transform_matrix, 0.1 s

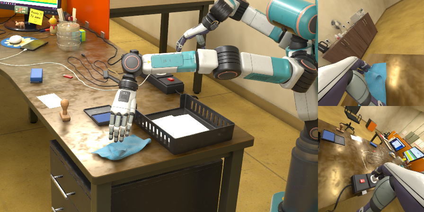R 546 80 171, 0 0 -100, 100 0 0, 93, tips 15 -10 122, 21 103 119, 4 105 123, -13 105 119, -28 101 98. L 671 631 63, 6 -2 -100, 11 -99 3, 93, tips 15 9 122, 21 -104 119, 4 -103 124, -13 -104 120, -29 -99 100. Camera 167 2120 858, 22 -89 -41, -96 -26 5
right matrix: 0.001 1.000 -0.004 0.546 1.000 -0.001 -0.001 0.080 -0.001 -0.004 -1.000 0.171; gripper: 0.093; thumb: 0.015 -0.010 0.122; index: 0.021 0.103 0.119; middle: 0.004 0.105 0.123; ring: -0.013 0.105 0.119; little: -0.028 0.101 0.098
left matrix: 0.992 0.113 0.060 0.671 0.115 -0.993 -0.021 0.631 0.057 0.028 -0.998 0.063; gripper: 0.093; thumb: 0.015 0.009 0.122; index: 0.021 -0.104 0.119; middle: 0.004 -0.103 0.124; ring: -0.013 -0.104 0.120; little: -0.029 -0.099 0.100

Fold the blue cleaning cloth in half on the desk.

right matrix: 0.002 1.000 -0.004 0.547 1.000 -0.002 -0.002 0.080 -0.002 -0.004 -1.000 0.171
left matrix: 0.999 -0.044 0.005 0.676 -0.044 -0.999 -0.029 0.626 0.006 0.028 -1.000 0.062; middle: 0.004 -0.105 0.123; ring: -0.013 -0.106 0.119; little: -0.028 -0.102 0.098
